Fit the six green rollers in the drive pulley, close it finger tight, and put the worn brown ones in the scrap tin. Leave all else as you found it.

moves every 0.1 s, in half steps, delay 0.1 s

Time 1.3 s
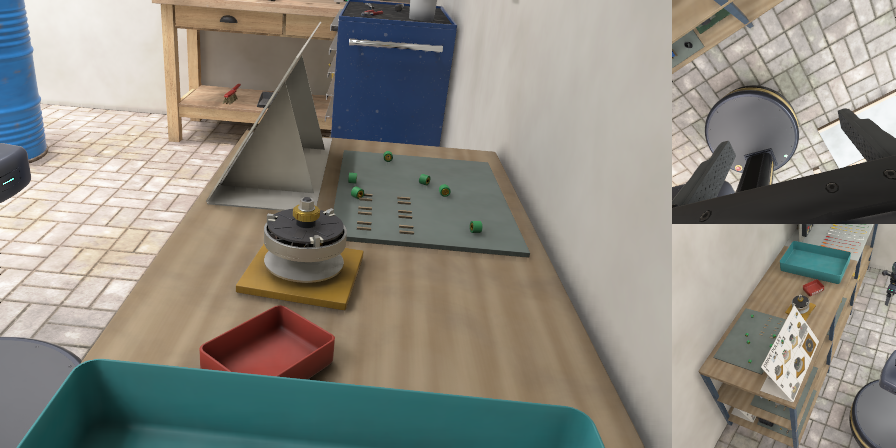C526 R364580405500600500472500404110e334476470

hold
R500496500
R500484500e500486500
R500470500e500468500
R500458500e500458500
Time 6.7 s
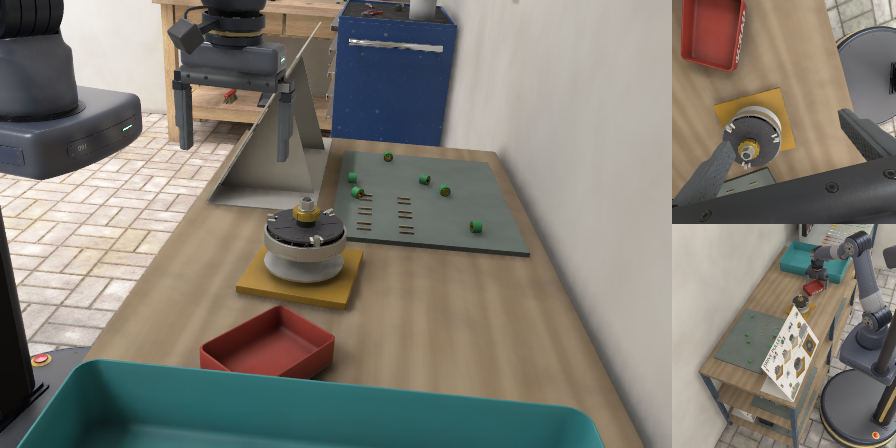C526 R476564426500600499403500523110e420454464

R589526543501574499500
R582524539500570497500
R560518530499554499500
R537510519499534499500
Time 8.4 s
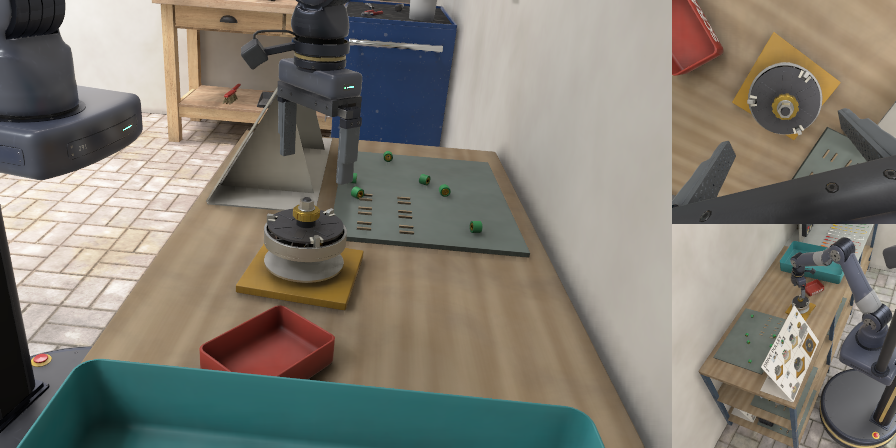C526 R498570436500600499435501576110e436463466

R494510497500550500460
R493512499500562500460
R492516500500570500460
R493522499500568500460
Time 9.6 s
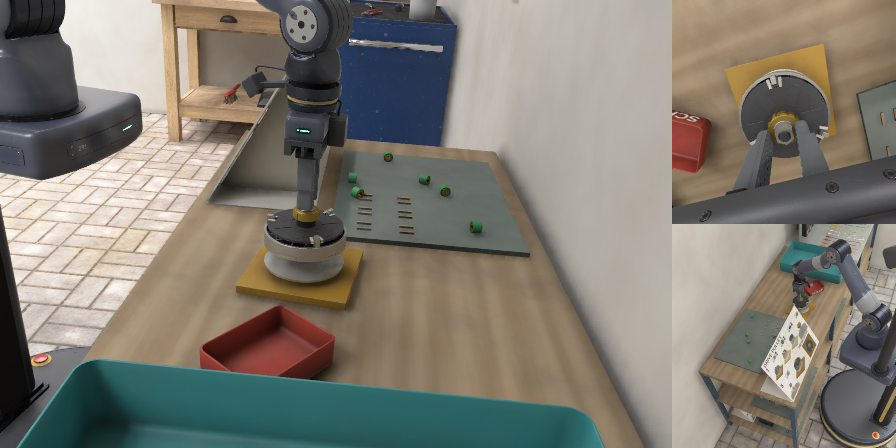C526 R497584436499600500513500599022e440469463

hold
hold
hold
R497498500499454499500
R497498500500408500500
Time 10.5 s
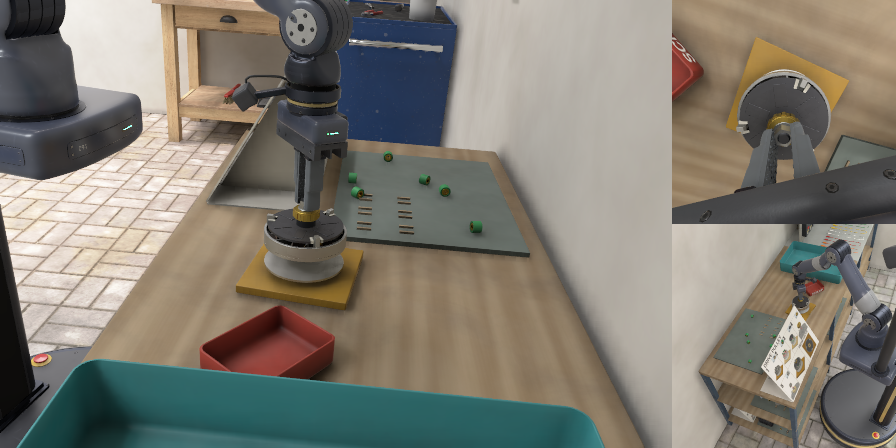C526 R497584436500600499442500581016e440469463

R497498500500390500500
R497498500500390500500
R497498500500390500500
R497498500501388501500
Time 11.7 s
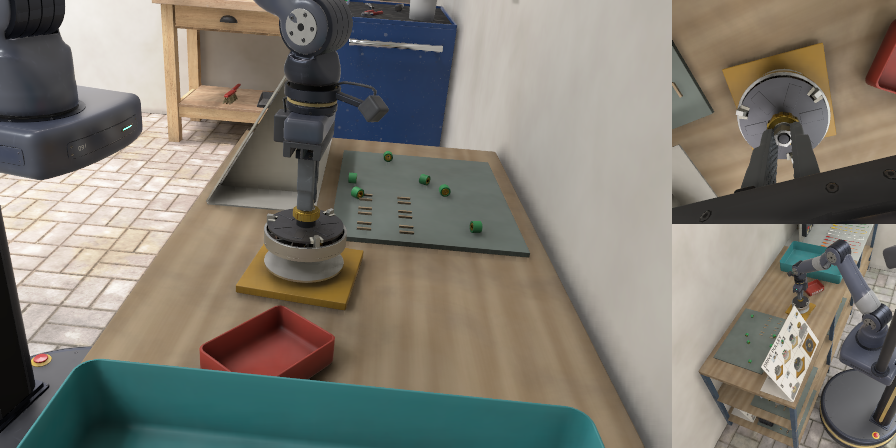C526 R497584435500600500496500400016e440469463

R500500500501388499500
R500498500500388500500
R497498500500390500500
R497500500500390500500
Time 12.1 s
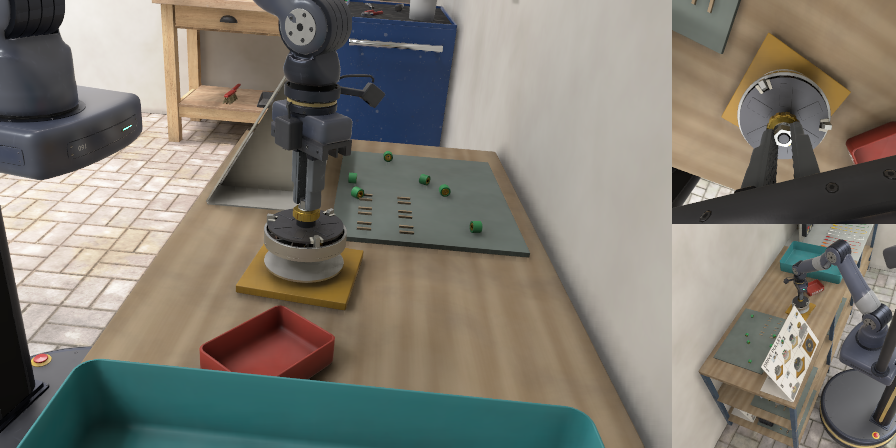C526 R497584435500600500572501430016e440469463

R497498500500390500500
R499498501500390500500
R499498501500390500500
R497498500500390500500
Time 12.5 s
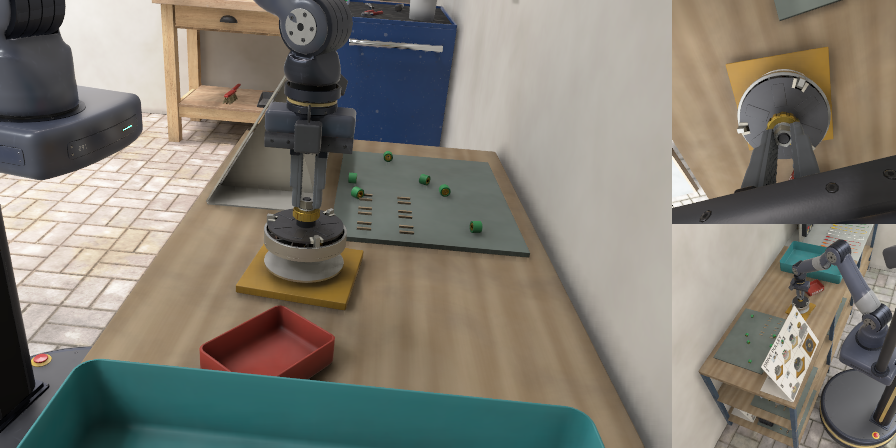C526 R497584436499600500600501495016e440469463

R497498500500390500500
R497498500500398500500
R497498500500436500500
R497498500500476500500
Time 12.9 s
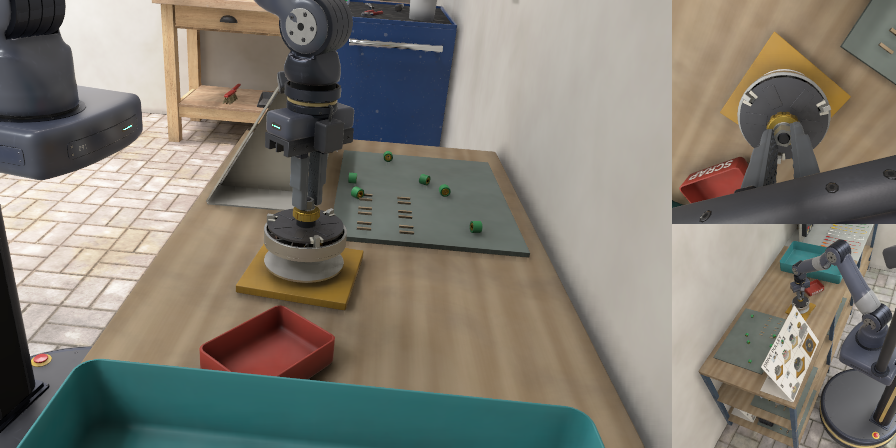C526 R497584436499600500566501575016e440468463

hold
hold
R497498500500500500514
R497498500500500500510
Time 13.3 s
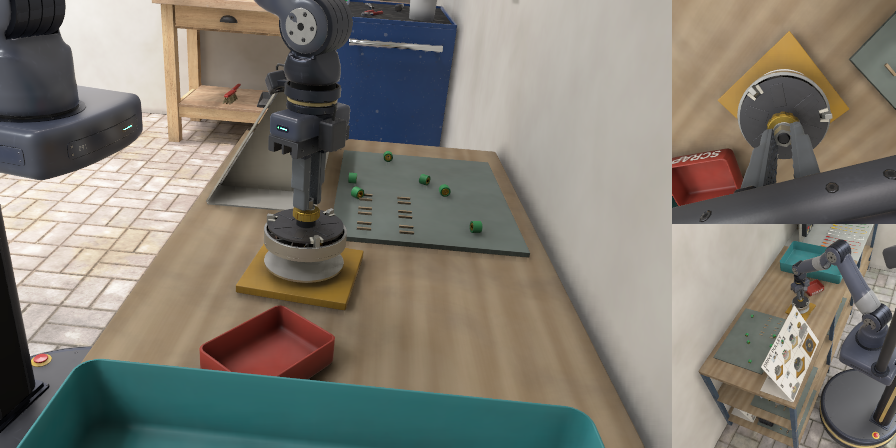C526 R497584436499600500557501582016e440468463

hold
hold
R499500501500508500500
R499500499500548500500
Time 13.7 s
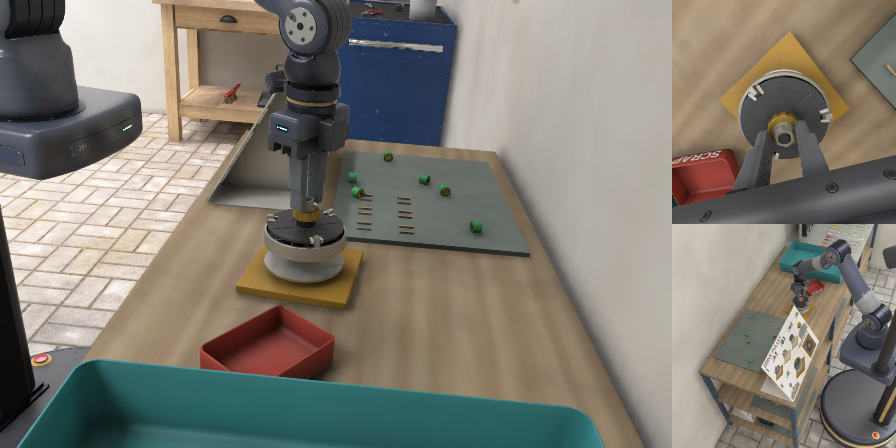C526 R497584436499600500557501582026e440468463

R499498499500592500500
R499498499500614500500
R499498501500616500500
R499498501500618500500
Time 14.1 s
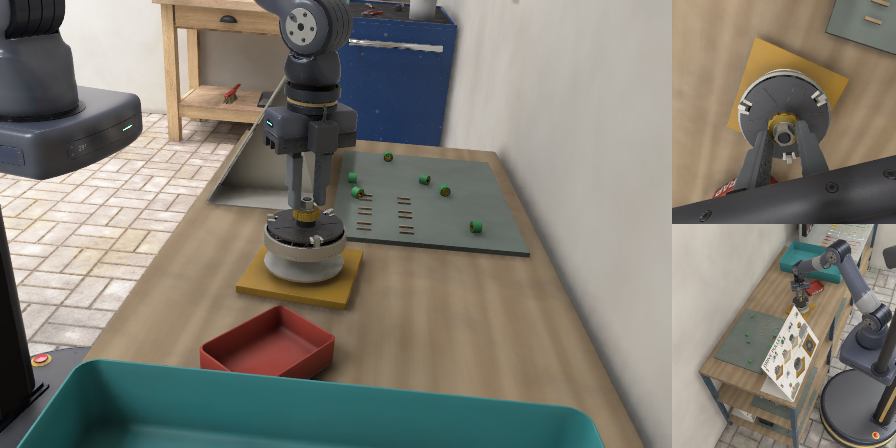C526 R497584435499600500592501539026e440469463

R499498501499618499500
R499498501499618499500
R497498500500616500500
R497500500500616500500
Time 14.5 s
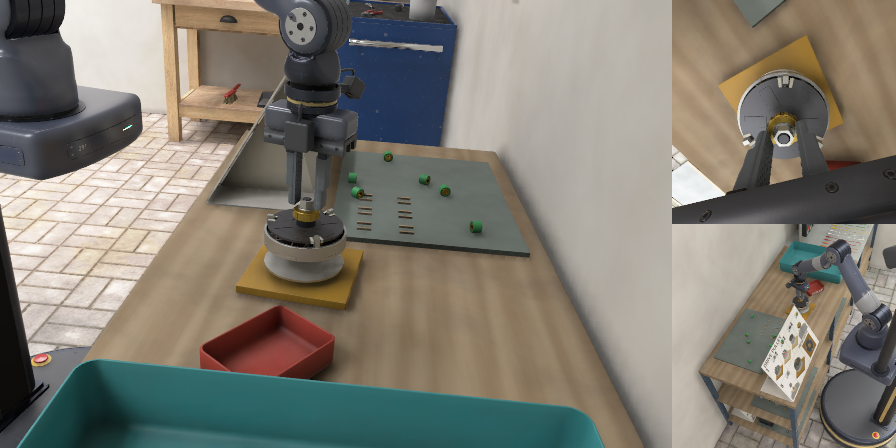C526 R497584436500600500588500453026e440468463

R497500500500618500500
R497500500500616500500
R499498499500618500500
R499498499500618500500
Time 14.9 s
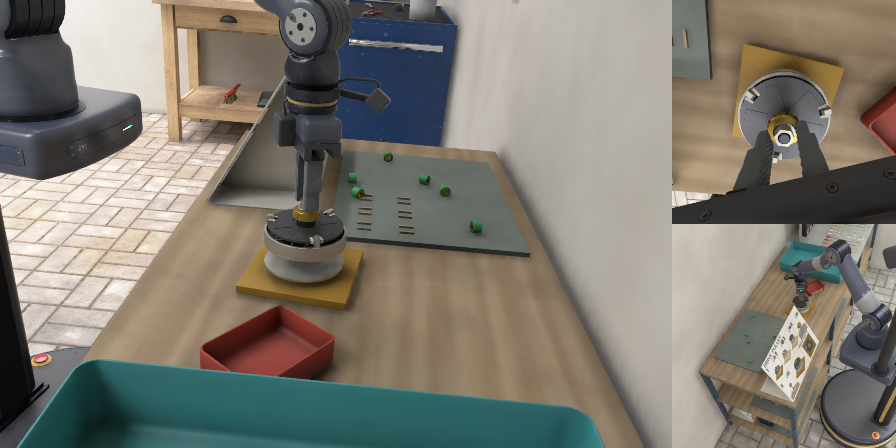C526 R497584435500600500522500402026e440468463

R497498500500616500500
R499498501500616500500
R499498501500616500500
R499498501500618500500
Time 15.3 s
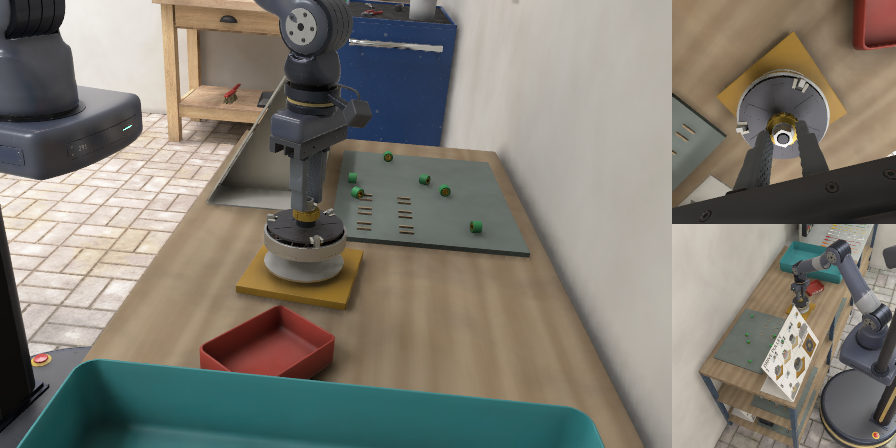C526 R497584435500600500439500421026e440469463

R497498500499618499500
R499498499499616499500
R497498500500616500500
R497500500500618500500
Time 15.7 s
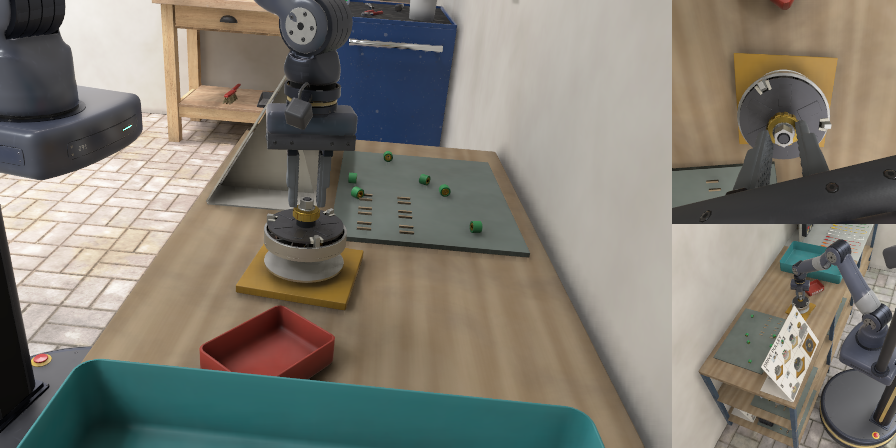C526 R497584435500600499400500496026e440468463

R499500501500616500500
R499500501500616500500
R499498499499608499474
R499498499499568499500
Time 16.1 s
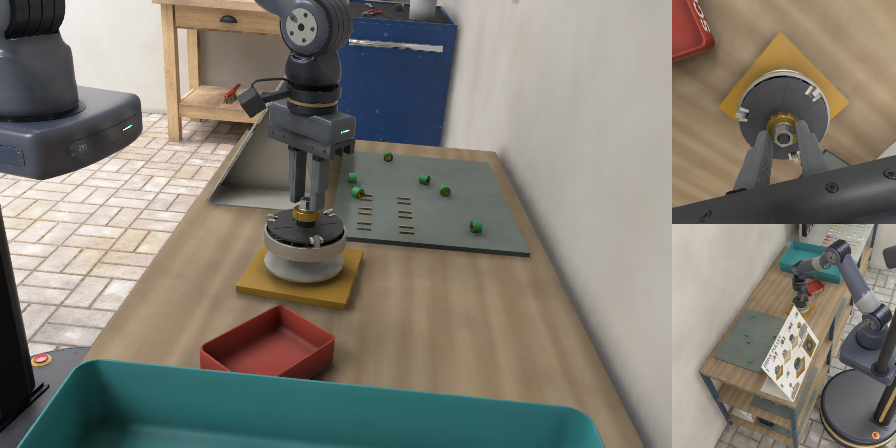C526 R497584436499600500433500574026e440469463

R497498500500524500500
hold
R499498499500492500500
R499498501500452500500
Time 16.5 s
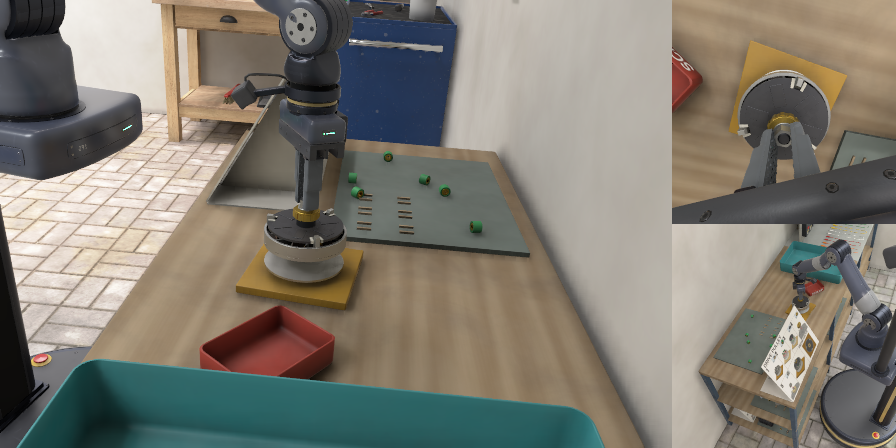C526 R496584436500600500458500591017e440469463

R499498501500408500500
R499498501500388500500
R499498501500384500500
R497498500500384500500
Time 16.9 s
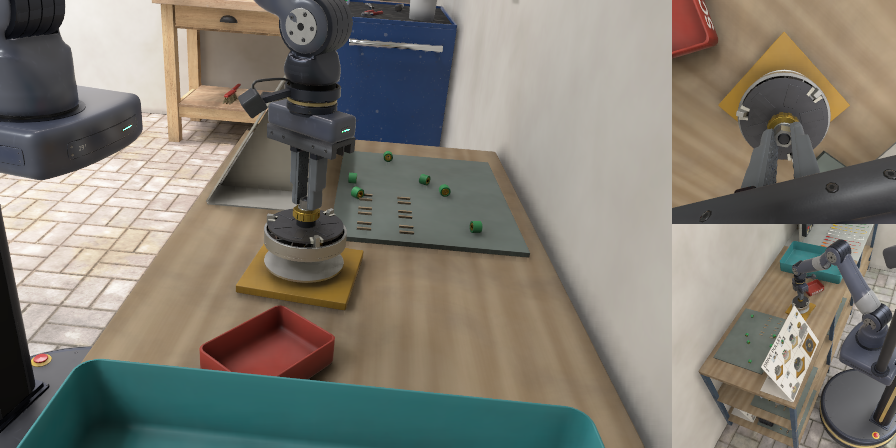C526 R496584436500600499416500554016e440468463

R497498500500382500500
R499498501500384500500
R499498501500382500500
R499498501501382501500
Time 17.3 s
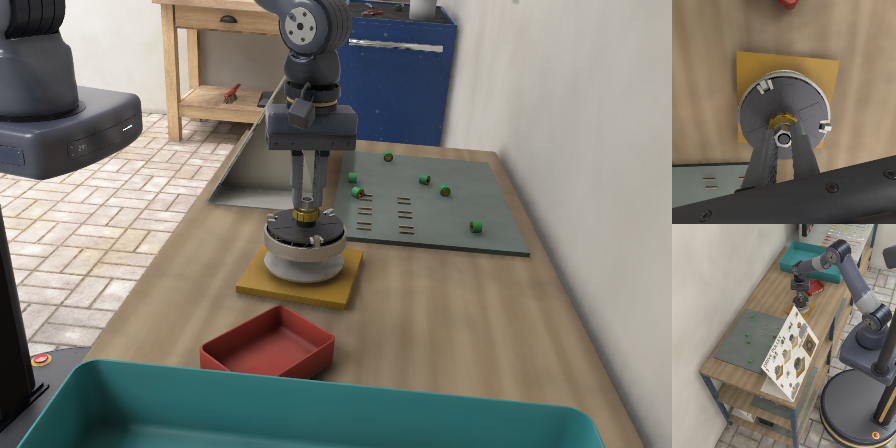C526 R497584435500600499404500470016e440468463

R497498500501384501500
R497498500500382500500
R497498500500384500500
R497498500500384500500
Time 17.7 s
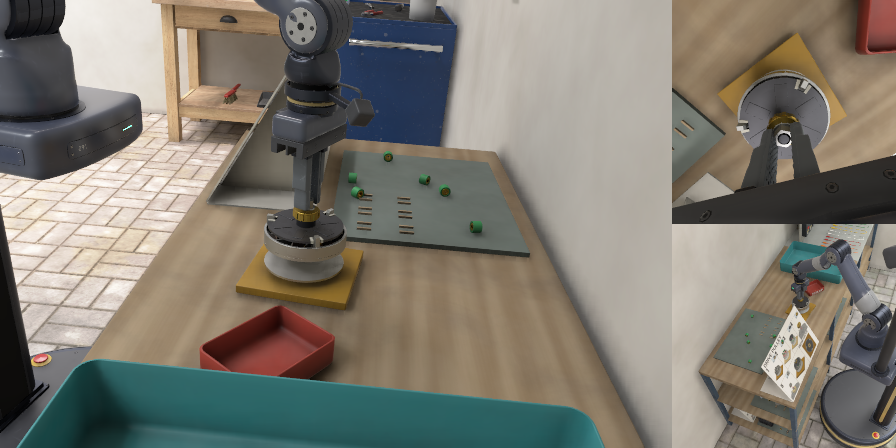C526 R497584435500600500462500408016e440468463

R497498500500382500500
R497498500500382500500
R497498500500384500500
R497498500500382500500
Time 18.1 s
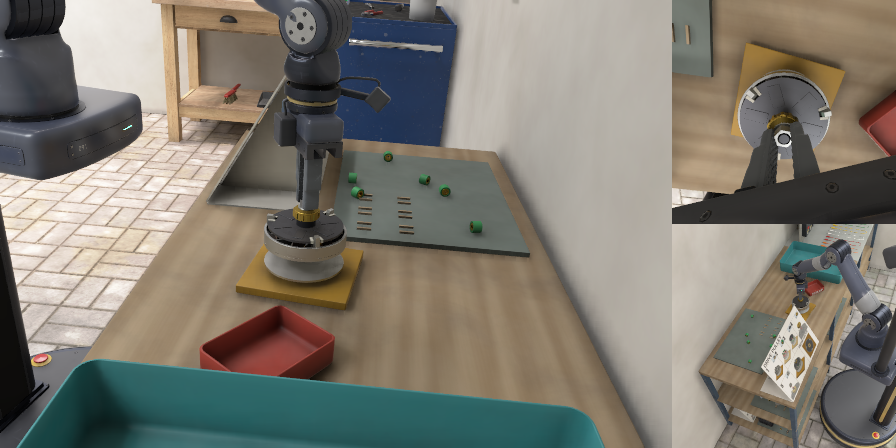C526 R497584436500600500546500411016e440468463

R497498500500384500500
R497498500500384500500
R499498499500384500500
R499498499500384500500
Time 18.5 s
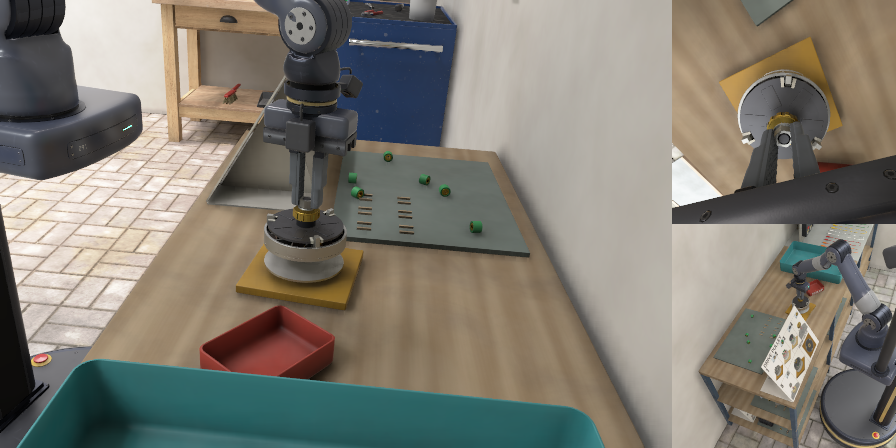C526 R497584436500600500598500479016e440468463

R499498499500382500500
R499498499500384500500
R499498499500392500500
R499498499500432500500
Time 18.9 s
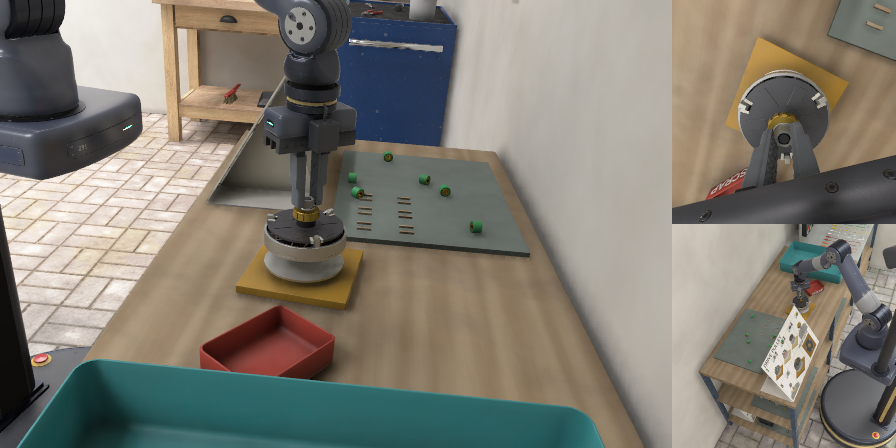C526 R497583436500600500585500552016e440468463

R499498499500474500500
hold
hold
R499498499500502500514
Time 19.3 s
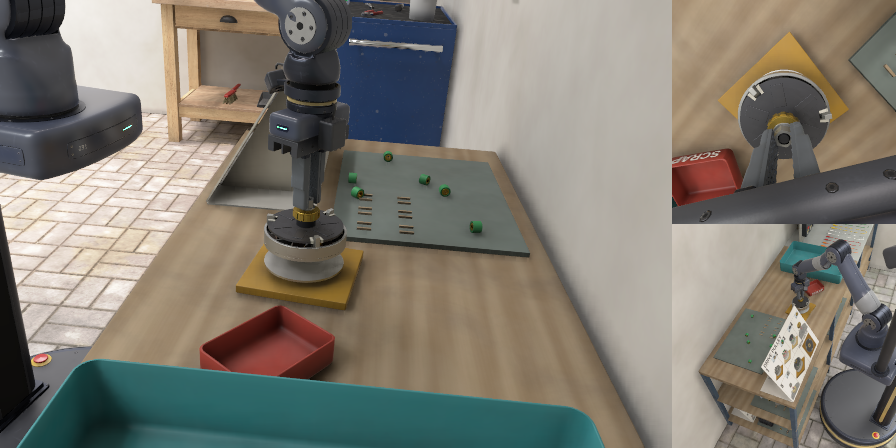C526 R497583436500600500557500582016e440468463

R499498499500502500510
hold
R499498501500500500500
R499498501500508500500
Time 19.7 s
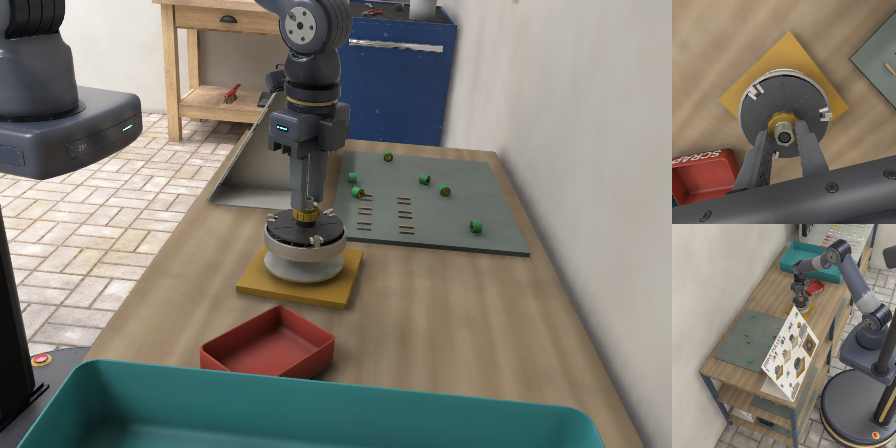C526 R497583435500600500558500582026e440468463

R497500500500548500500
R496500502500592500500
R496498502500612500500
R499498501500616500500
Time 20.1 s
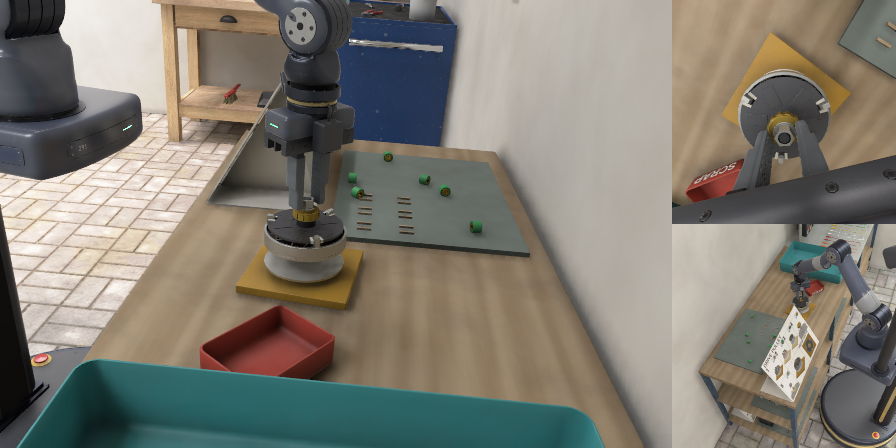C526 R497584436499600500582500557026e440468463

R500498500500618500500
R500498500500616500500
R497498500500616500500
R497500500500616500500
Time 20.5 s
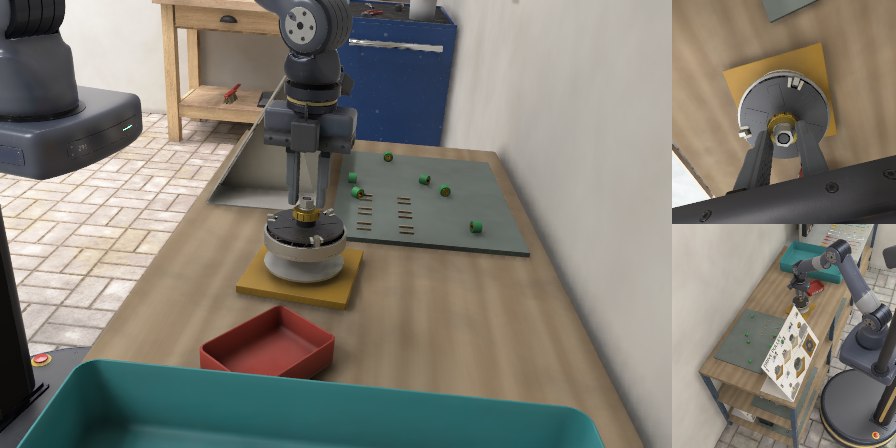C526 R497583436500600501599500484026e440468463

R497500500500616500500
R500498500500616500500
R500498500500616500500
R497498500500618500500
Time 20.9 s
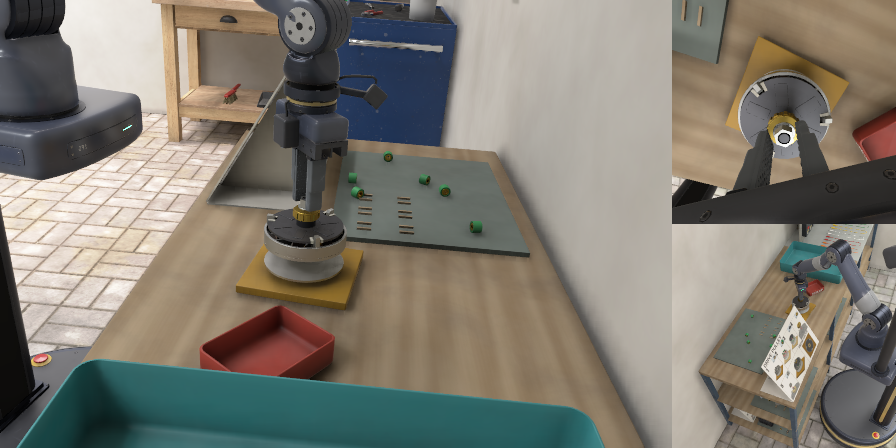C526 R497583436500600500542500409026e440468463

R497498500500618500500
R497498500500616500500
R497500500500616500500
R497500500500618500500
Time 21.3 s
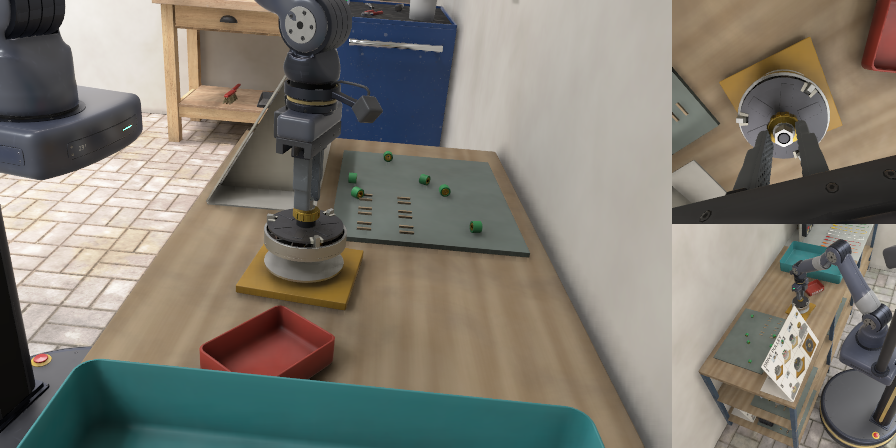C526 R497583435500600500458500409026e440468463

R497500500500616500500
R500498500500616500500
R500498500500618500500
R497498500500618500500
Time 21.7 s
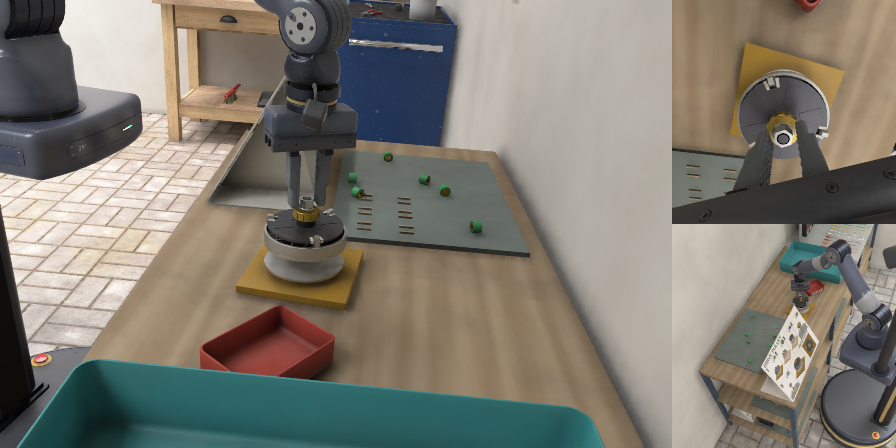C526 R496584435500600500403500474026e440468463

R497498500500618500500
R497498500499616499500
R499498501499616499500
R499498501500608500474
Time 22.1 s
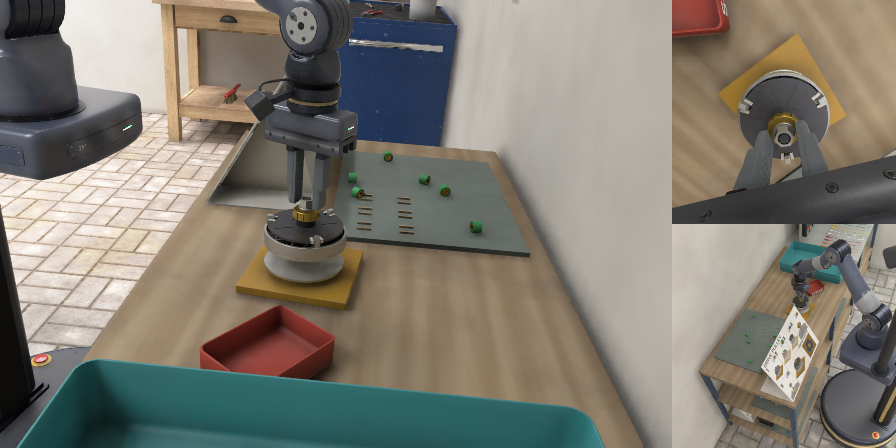C526 R496583436500600500418500557026e440468463

R497500500500568500500
R497500500500526500500
hold
R497498500500492500500
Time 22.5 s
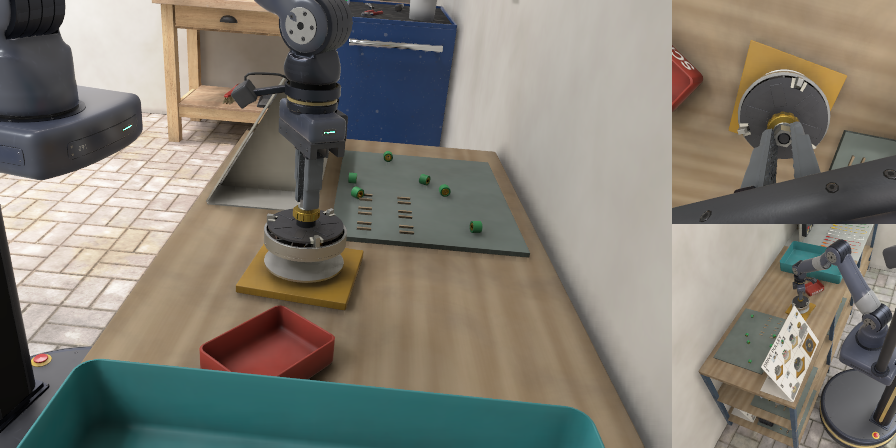C526 R497583436500600500458500591017e440468463

R497498500500452500500
R497496500500408500500
R497496500500388500500
R497498500500382500500
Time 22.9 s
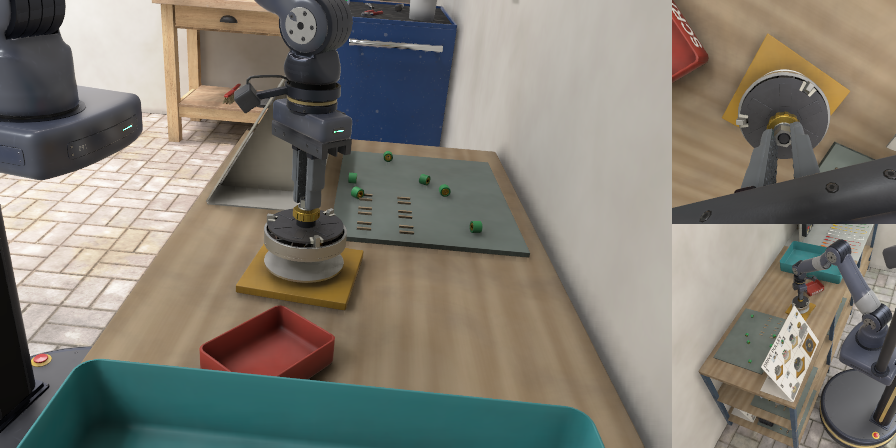C526 R497583436500600499430500571016e440468463

R497498500500382500500
R497498500500384500500
R497498500500384500500
R497498500500382500500
